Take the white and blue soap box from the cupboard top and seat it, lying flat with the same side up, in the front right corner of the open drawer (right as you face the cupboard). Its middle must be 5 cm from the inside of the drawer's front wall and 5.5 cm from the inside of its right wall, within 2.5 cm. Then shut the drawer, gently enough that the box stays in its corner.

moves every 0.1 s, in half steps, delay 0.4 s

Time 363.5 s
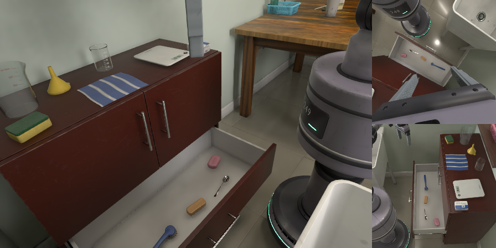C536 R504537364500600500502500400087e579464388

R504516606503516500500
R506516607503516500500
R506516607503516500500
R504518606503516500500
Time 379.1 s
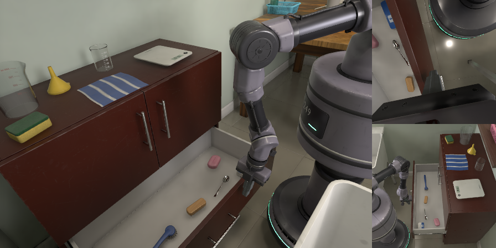C536 R542695395484599498573510433000e538548393

R449500545504502513500
R443498551506502514500
R441498554507500516500
R436498555507500516500
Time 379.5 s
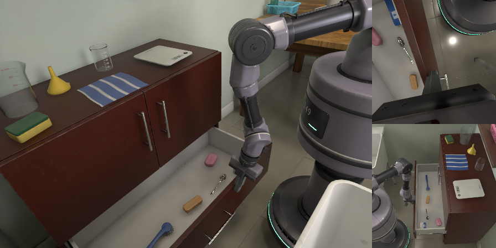C536 R535695401478598499573515433000e538549400

R435498557507502516500
R435498557508502517500
R435498557508500517500
R435498557507500516500
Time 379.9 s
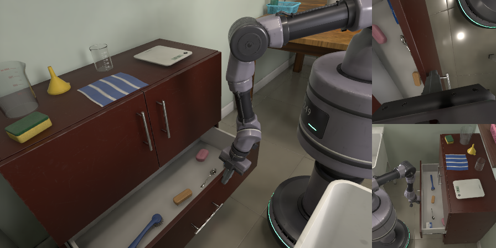C536 R523695412469595502570525433000e538550409

R435498557508502514500
R438498554510502516500
R441498554510500516500
R445500549508500514500
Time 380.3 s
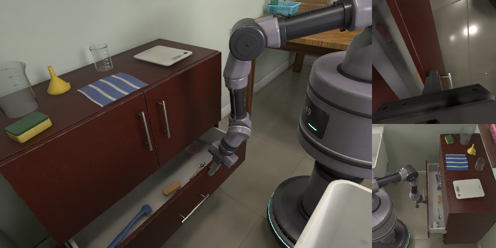C536 R509695424458591507566535434000e540552418

R450500547507502513500
R458500540506502508500
R462500538506502506500
R467498533506502506500
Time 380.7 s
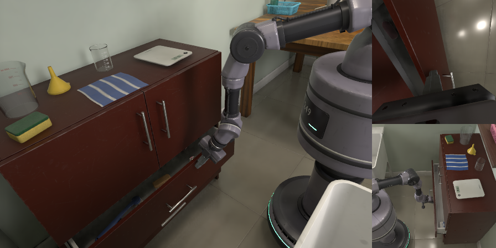C536 R496695436449585512562546436000e542557423

R472498528
R476498524503500503500
R480498520503500503500
R487500513
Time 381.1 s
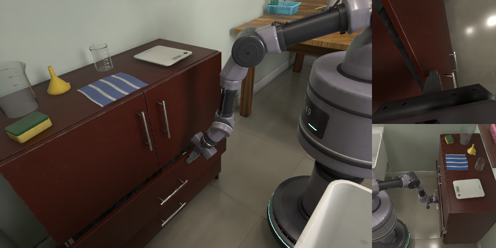C536 R486695444444582516558552438000e544561427

R490500507
hold
R499500501
hold
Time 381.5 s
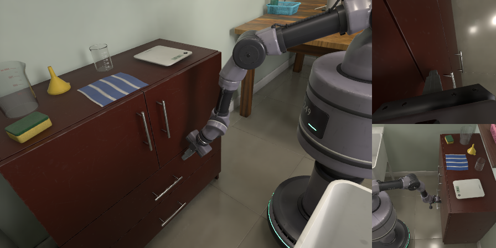C536 R481694449443580518557554438000e545564428

hold
R518494484501500501540
R540488463501500501540
R554478449500500500540
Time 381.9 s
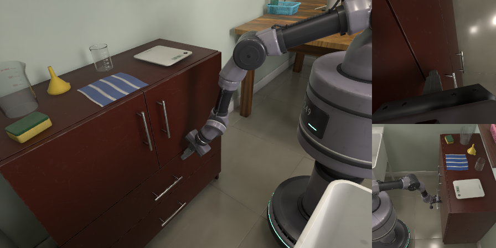C536 R481695449443580518557554438000e546565429

R559470443500500500540
R559462446500500500540
R552458453500500500540
R541464465499500499540
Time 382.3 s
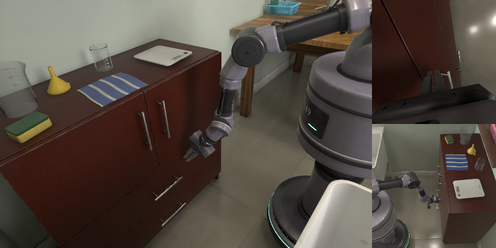C536 R486692444442580518557555439019e544561427

R530472473499500499522
R516484484
hold
R501500499
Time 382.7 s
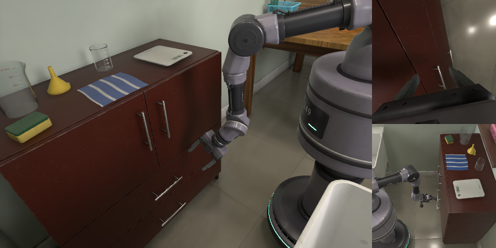C536 R498684434442580518556555439099e540551421

hold
hold
hold
hold
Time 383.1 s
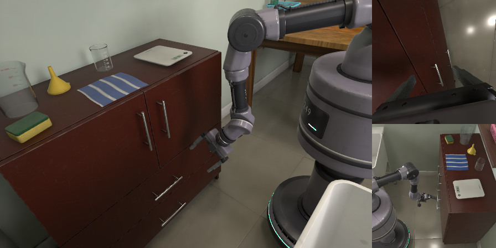C536 R501681431443580518557555438110e539546419

hold
hold
hold
hold
